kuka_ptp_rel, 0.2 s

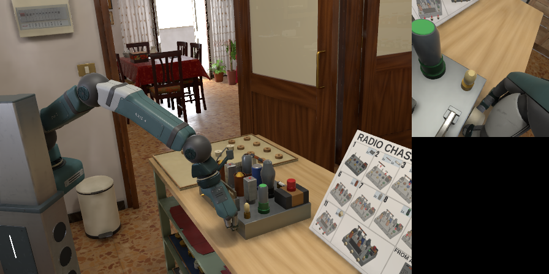R joints 103 54 67 41 48, -63 -672 853, 46 3 -89, -73 -55 -40, 12, tips 18 29 124, 15 67 125, 7 45 63. Torso joints 575. Base. Camera -973 -883 1422, 91 26 -32, 25 -97 -8

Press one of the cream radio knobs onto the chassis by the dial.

PTP_REL {A1 0.05, A2 0.12, A3 -0.21, A4 0.10, A5 -0.05}
GRIP(0.0)
